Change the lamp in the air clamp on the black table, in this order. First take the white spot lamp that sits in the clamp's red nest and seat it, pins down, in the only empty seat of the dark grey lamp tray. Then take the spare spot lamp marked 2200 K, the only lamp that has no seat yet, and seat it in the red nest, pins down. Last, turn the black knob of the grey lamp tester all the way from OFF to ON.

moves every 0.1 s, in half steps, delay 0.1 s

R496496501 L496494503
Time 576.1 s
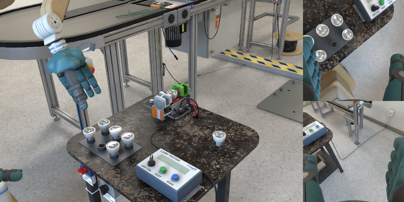C530 R409630369587550503498508400156t500404681i543593684m514593684r486593684l457593684e293632414 L435630491536590477514470406156t500597680i543407683m514407683r486407683l457407683e410529578

R498490500 L496488503e499500504
R498476500e506478497 L496474503e497494507
R498462500e504464497 L497460505e498482509
R496456501e504456497 L497454505e496476509
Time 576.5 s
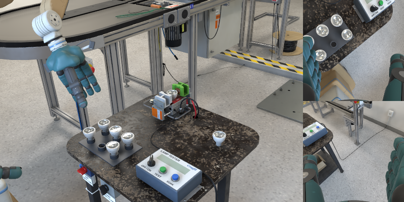C530 R409627369587550503498508400156t500404681i543593684m514593684r486593684l457593684e293630414 L435627491536591477515470406156t500597680i543407683m514407683r486407683l457407683e410528579

R496460499e504458497 L497458505e496484511
R496472499e504470497 L497470505e496492511
Le499500504
L496494503
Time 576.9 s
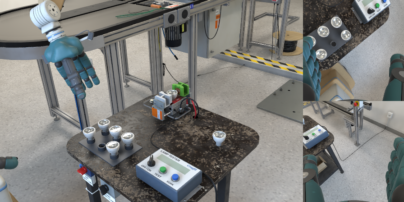C530 R409620369587550503499508400156t500404681i543593684m514593684r486593684l457593684e293622414 L435620491536591477514470406156t500597680i543407683m514407683r486407683l457407683e409524580

R498498500
hold
hold
hold
L494496503498498502500
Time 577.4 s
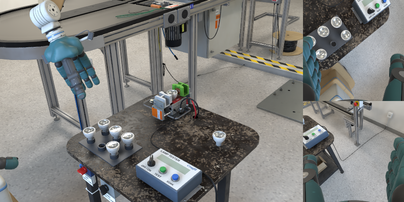C530 R409621369587550503498508400156t500404681i543593684m514593684r486593684l457593684e293622414 L435620491536591477515470406156t500597680i543407683m514407683r486407683l457407683e409523580

L494500499495492507500
L491504496490486512500
L486506492485478517500
L486506488482472522500
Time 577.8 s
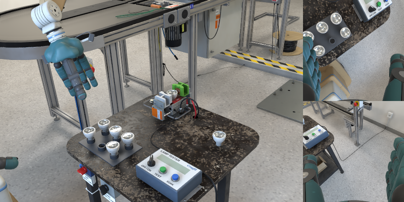C530 R409621369587550503498508400156t500404681i543593684m514593684r486593684l457593684e293622414 L434621490533591476520468407156t500597680i543407683m514407683r486407683l457407683e409526581

L483508483477464529500
L484506479472458534500
L487502474469450538500
L492498467465442543500
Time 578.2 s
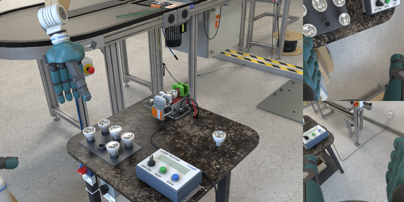C530 R409621369587550503498508400156t500404681i543593684m514593684r486593684l457593684e293622414 L431624486520592467552461424156t500597680i543407683m514407683r486407683l457407683e408528583

L499492462461436550500
L509484460457430553500
L525474459456424557500
L541466460450418560500
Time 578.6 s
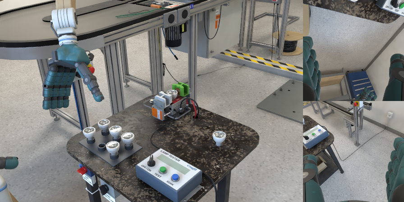C530 R409621369587550503498508400156t500404681i543593684m514593684r486593684l457593684e293622414 L431623477508585448592473471156t500597680i543407683m514407683r486407683l457407683e407532585

L561460466447414563500
L583456478446410567500
L605454495442406570500
L623456517438402569500
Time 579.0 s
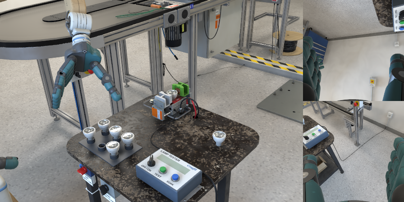C530 R409621369587550503498508400156t500404681i543593684m514593684r486593684l457593684e293622414 L446616469513564424590524536156t500597680i543407683m514407683r486407683l457407683e405538587

L641462545434398569500
L651468575429398568500
L652476606426398561500
L648478625424400551500
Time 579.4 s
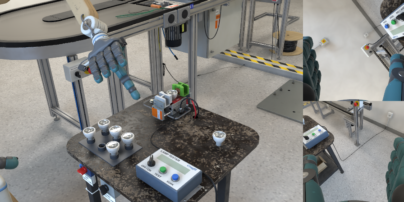C530 R409621369587550503499508400156t500404681i543593684m514593684r486593684l457593684e293622414 L472609474541543419531577556156t500597680i543407683m514407683r486407683l457407683e402545590

L632476628425406536500
L614478629430408525500
L595492635437410520500
L582508643441412519500
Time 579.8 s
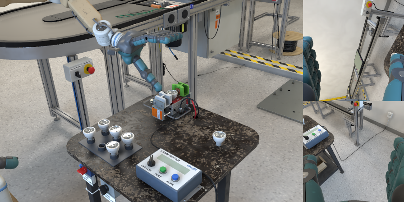C530 R409621369587550503498508400156t500404681i543593684m514593684r486593684l457593684e293622414 L508604504584524451469595494156t500597680i543407683m514407683r486407683l457407683e399555591

L576516653438410516500
L570520658437408514500
L551530649437410512500
L524542628441416511500
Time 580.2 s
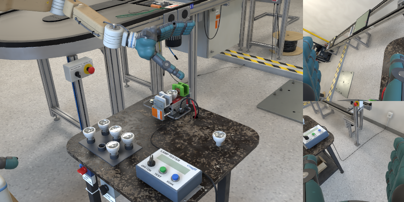C530 R409621369587550503498508400156t500404681i543593684m514593684r486593684l457593684e292622414 L524607533597525495477577440156t500597680i543407683m514407683r486407683l457407683e400567586

L499554604447420512500
L482560579452428513500
L470562555456434514500
L464558533464442515500
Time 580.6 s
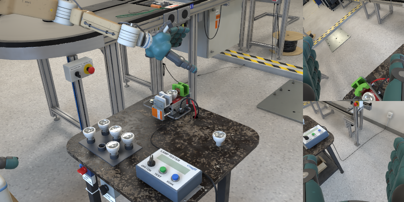C530 R409621369587550503498508400156t500404681i543593684m514593684r486593684l457593684e292622414 L528621562579545541524538411156t500597680i543407683m514407683r486407683l457407683e405575577

L460554516468450516500
L460546505474458513500
L461536499478464512500
L467526496484472511500
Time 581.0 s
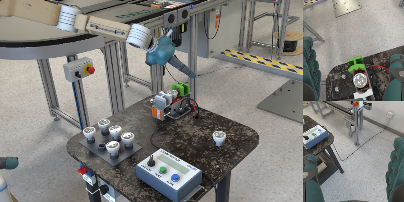C530 R409621369587550503498508400156t500404681i543593684m514593684r486593684l457593684e292622414 L521633567557563552552521417156t500597680i543407683m514407683r486407683l457407683e410580569

L477518494489480508500
L483510495493488505500
hold
L494496499
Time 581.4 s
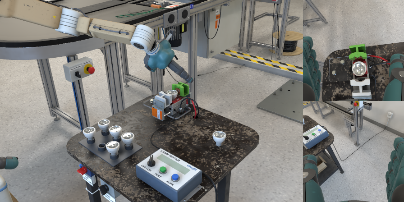C530 R409621369587550503498508400156t500404681i543593684m514593684r486593684l457593684e292622414 L515640566541573554566516427156t500597680i543407683m514407683r486407683l457407683e412582565

L496494501500500500500
hold
hold
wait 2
L494490499
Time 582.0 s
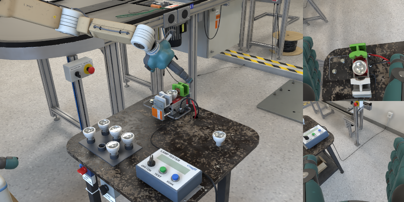C530 R409621369587550503498508400156t500404681i543593684m514593684r486593684l457593684e292622414 L515641565541574554566516427156t500597680i543407683m514407683r486407683l457407683e412582564

hold
L494492501
hold
hold
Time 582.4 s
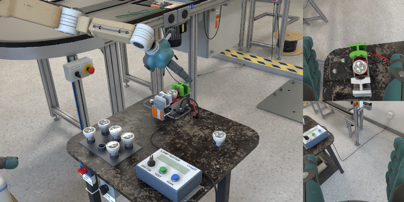C530 R409621369587550503498508400156t500404681i543593684m514593684r486593684l457593684e292622414 L514640565541574554566516427156t500597680i543407683m514407683r486407683l457407683e412581565

L496504501t500498500i500502500m500502500r500502500l500502500
L496514501t500492500i500508500m500508500r500508500l500508500
L496520499t500488500i500512500m500512500r500512500l500512500
L495522497t500489500i500512500m500512500r500512500l500512500
L498522498500498500500t500490500i500511500m500511500r500511500l500511500
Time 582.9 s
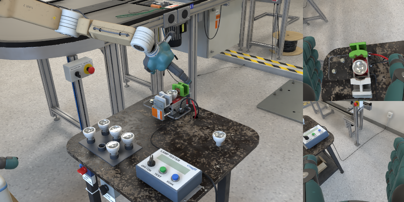C530 R409621369587550503498508400156t500404681i543593684m514593684r486593684l457593684e292622414 L514643565541574554566516427151t500590681i543414684m514414684r486414684l457414684e412583564

L498520498t500490499i500511500m500511500r500511500l500511500
L495520497t500490500i500511500m500511500r500511500l500511500
L496520499500500498500t500490500i500511500m500511500r500511500l500511500
L496520499t500490500i500511500m500511500r500511500l500511500
